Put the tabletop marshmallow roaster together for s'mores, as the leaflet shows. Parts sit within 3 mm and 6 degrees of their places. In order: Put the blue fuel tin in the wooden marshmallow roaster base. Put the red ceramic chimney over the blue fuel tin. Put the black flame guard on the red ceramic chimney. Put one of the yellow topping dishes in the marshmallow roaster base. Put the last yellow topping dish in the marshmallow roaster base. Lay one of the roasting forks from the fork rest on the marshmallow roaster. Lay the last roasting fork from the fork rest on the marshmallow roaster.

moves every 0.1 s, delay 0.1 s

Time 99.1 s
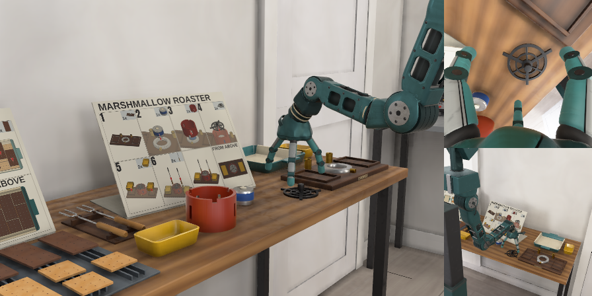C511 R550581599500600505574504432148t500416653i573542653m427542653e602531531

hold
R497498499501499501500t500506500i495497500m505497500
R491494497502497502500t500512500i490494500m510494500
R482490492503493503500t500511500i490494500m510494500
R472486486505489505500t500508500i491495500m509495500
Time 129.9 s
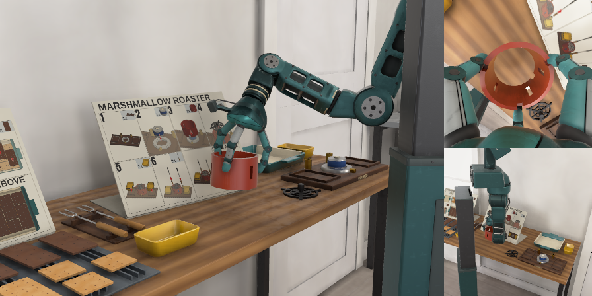C511 R510565566473596504537507593110t500436653i554531653m444532653e592532562

R534482544499526501500
R534481543499526501500
R535481543500526501500
R535481543501527501500
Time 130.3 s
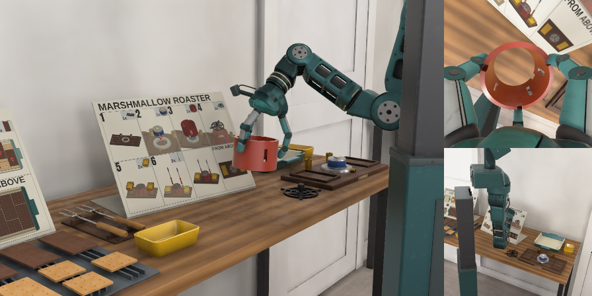C511 R525558584474596511568510573110t500436653i554531653m444532653e603534562

R536482543501527500500
R536485543501527499500
R537487543501528499500
R537490542501529499500
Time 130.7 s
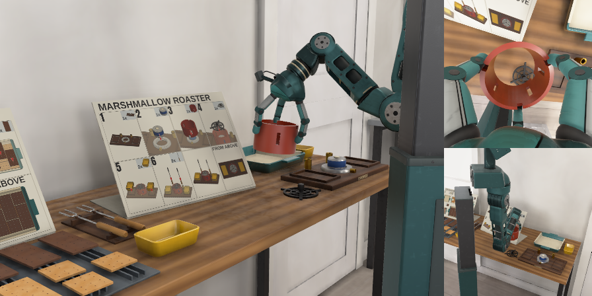C511 R540551602479596520590511542110t500436653i554531653m444532653e609535561

R536493542500529499500
R536497542500529498500
R537500542499529498500
R538504541499529497500
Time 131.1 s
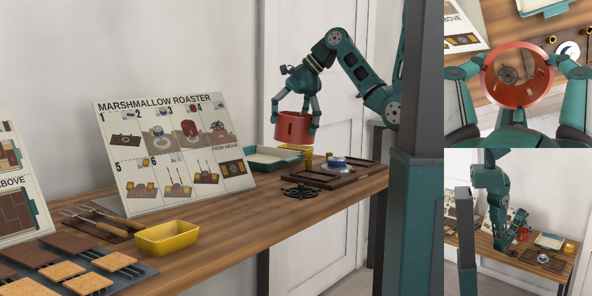C511 R555548619490596526600510502110t500436653i554531653m444532653e610535563

R538507540499529497500
R539511539499528497500
R540514538499528497500
R539517535499526496500
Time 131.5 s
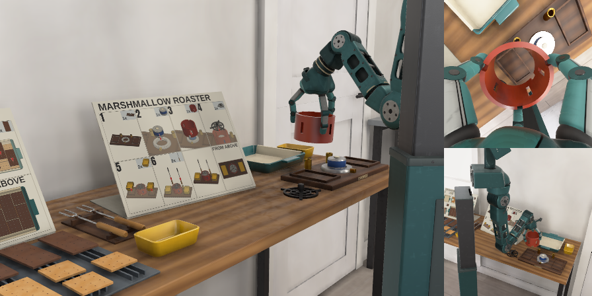C511 R572552635504597524592506462110t500436653i554531653m444532653e611535566

R537520531499523496500
R530524524500518496500
R522527517500513497500
R512527509500507498500
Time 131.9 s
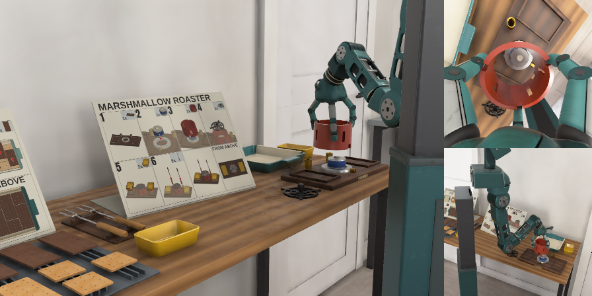C511 R587560647515597519575501433110t500436653i554531653m444532653e611534569

R505524504501503499500
R501518501
R500512500
R500505500500500500500
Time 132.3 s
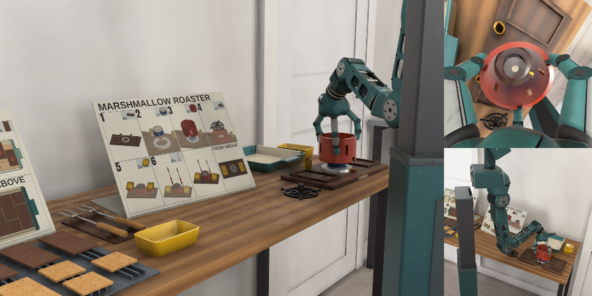C511 R591570650518597518570500428110t500436653i554531653m444532653e612535567

hold
R500499500
hold
hold
R500500499
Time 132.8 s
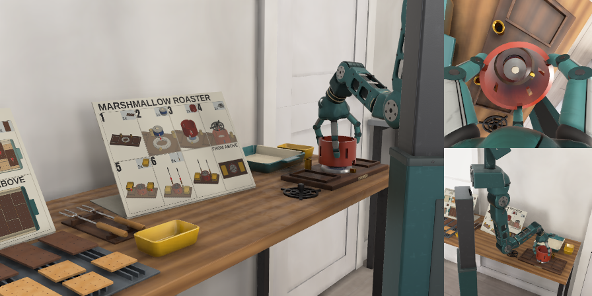C511 R591572650518597518570500428110t500436653i554531653m444532653e612535567

R500501499
R500503500500499501500
R500504500
R501504499
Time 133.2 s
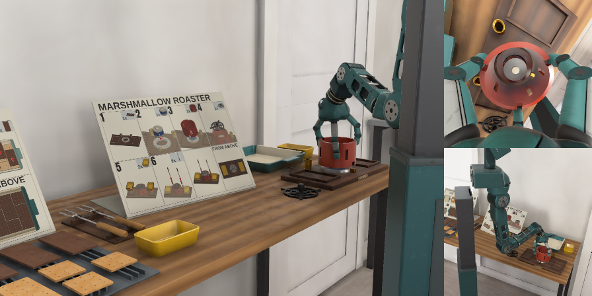C511 R591573650517597518570501429110t500436653i554531653m444532653e613535566

R500504499
R500504500
R500505500
R500505500
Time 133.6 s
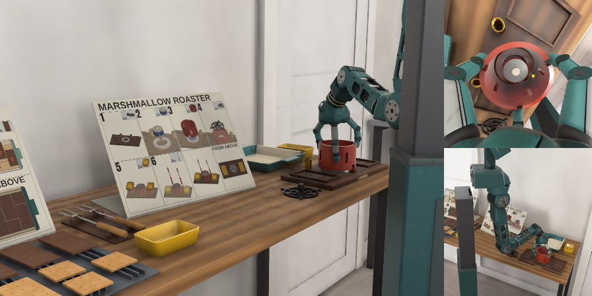C511 R591576650517597518570501429110t500436653i554531653m444532653e613535566

R500504499
R500503499m534479496
R500502499
Rm534479496
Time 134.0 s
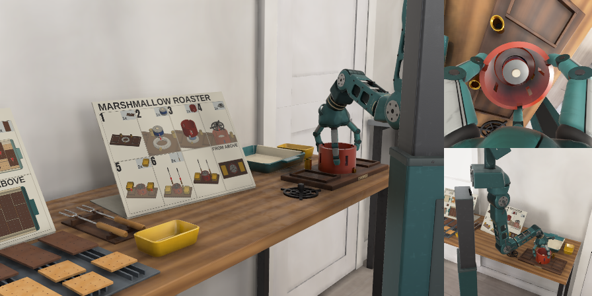C511 R591578650517597518570501429110t500436653i554531653m445532653e613535565

Rm534479496
Rm534479496
Rm534479496
R500501500t500516500i474485497m526484498
Rt500506500i491495500m509494500
Rt500499500i501500500m499500500
Rt500499500
Rt500498500i501501500m499501500
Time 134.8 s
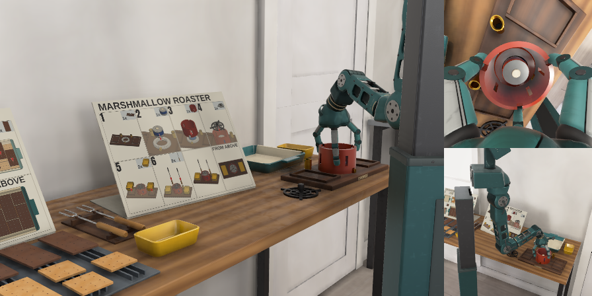C511 R591578650517597518570501429114t500435653i556532652m443533652e613535565

Rt500498500i501501500m499501500
Rt500494500i505503500m495503500
Rt500492499i509505500m492505500
Ri507504500m494503500
Rm498501500
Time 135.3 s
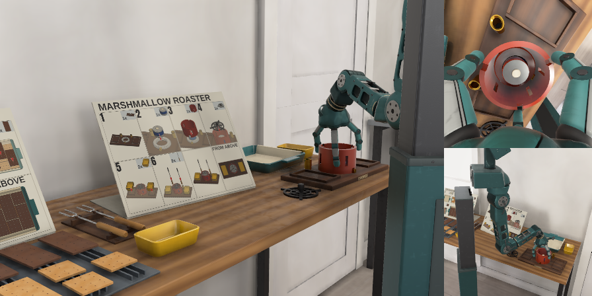C511 R591578650517597518570501429130t500427653i563536653m436537653e613535565

hold
hold
R500499500
R500497500
R500493500
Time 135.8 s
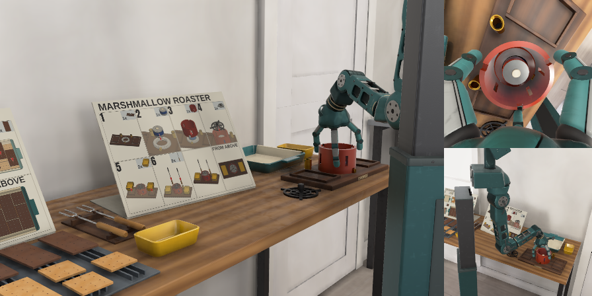C511 R591578650517597518570501429132t500425652i564537653m436537653e613535565

R500487500
R500482500
R499478498
R497476496500499501500
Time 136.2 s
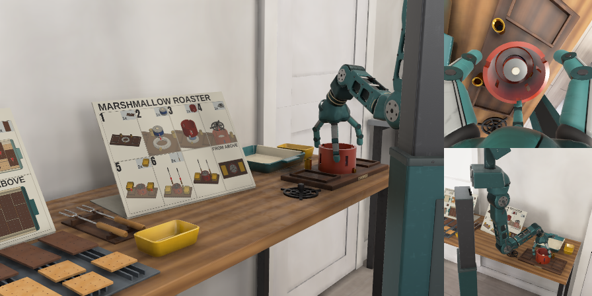C511 R591573650517597518570501429132t500425652i564537653m436537653e613535566

R495479494500498502500
R494483492501498502500
R494490491501498502500
R494494492501498502500
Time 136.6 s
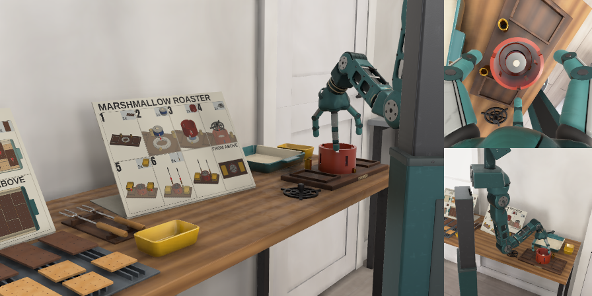C511 R589565647515597519572503431132t500425652i564537653m436537653e613535566

R497498495
hold
hold
hold
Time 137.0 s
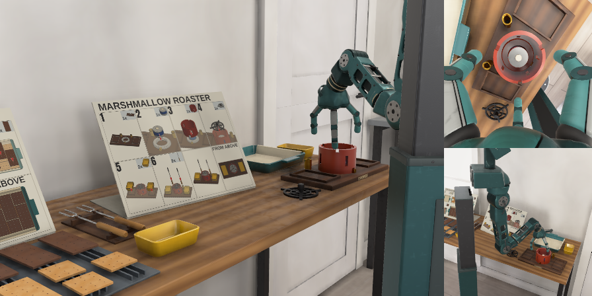C511 R588563645513597520573505432132t500425652i564537653m436537653e613535565

R496498496500499501500t500508500i495497500m504497500
R491496490501497503500t500514500i490495500m509495500
R484495480502494505500i490494500m510494500
R479495472502492506500i490494500m510494500
R474499464502490507500t500503500i490494500m510494500
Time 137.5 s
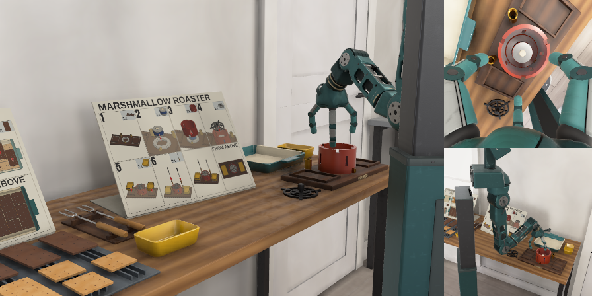C511 R584562641508597522576508435112t500437652i556532653m444533653e614535561

R471504459501489508500t500503500i490494500m510494500
R471511456500489508500t500506500i490494500m510494500
R473516456499489508500t500508500i490494500m510494500
R474520457498489507500t500509500i490494500m510494500
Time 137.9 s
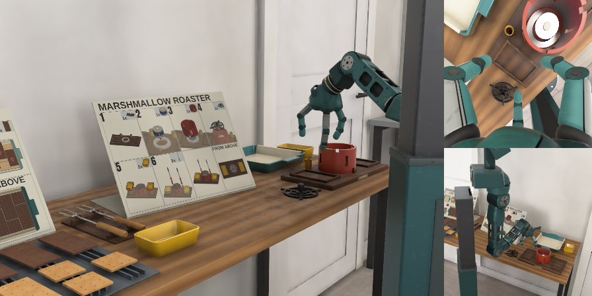C511 R572563625495597524583518447090t500442652i544525652m456526653e620535549

R474522457497489506500t500508500i490494500m510494500
R475522459497489505500t500511500i489494500m511494500
R478522462497490504500t500512500i489494500m511494500
R483520470497492503500t500512500i490494500m510494500
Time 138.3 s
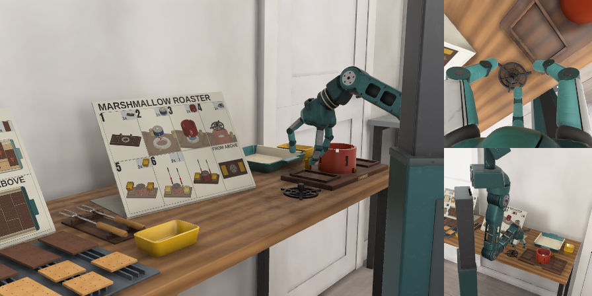C511 R561572607483597520589523460063t500454652i532518653m468519653e629533541

R488518479498494503500t500512500i495497500m505497500
R493514489499496502500t500512500i497498500m504498500
R497511495t500502499i495497498m505497498
Rt500509496i484491493m516491493
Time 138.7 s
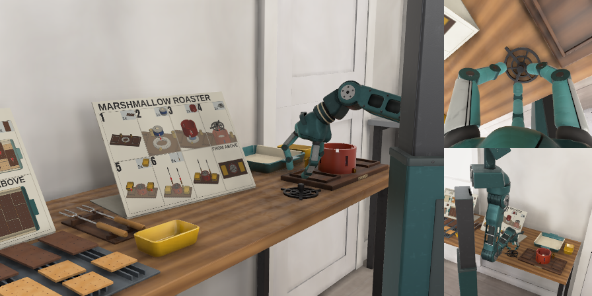C511 R555579598478596516591526468039t500470652i523513653m477513653e633533540

R500502500t500503500i500500501m499500500
Rt500506499i495497498m505497498
Rt500496502i508504503m492504503
Rt500499502
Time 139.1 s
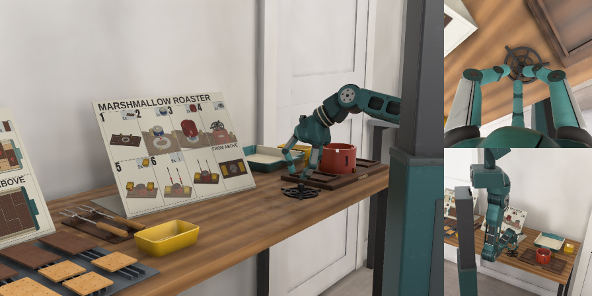C511 R555581597478596515591526468025t500476651i516510651m483510650e633532540

R500503500
R500507500
R500512500
R500514500
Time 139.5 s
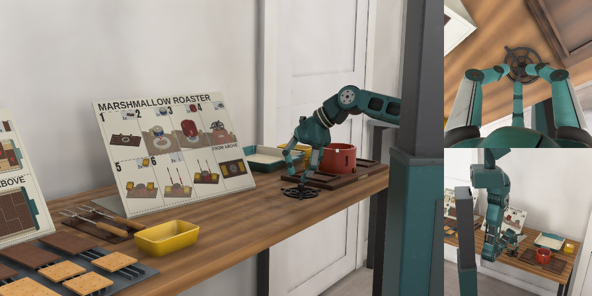C511 R555582597478596515591526468034t500475653i521512652m478512652e633532540

R500515501
R500514501
R500511500
R500506500
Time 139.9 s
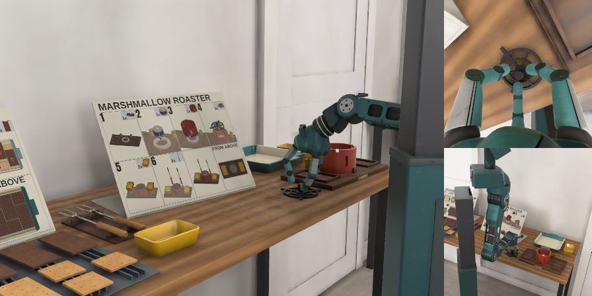C511 R555588598478596515591526468034t500475653i522513652m478513652e633533540

R500502500
hold
hold
Rt500506499i496498500m504498500
hold
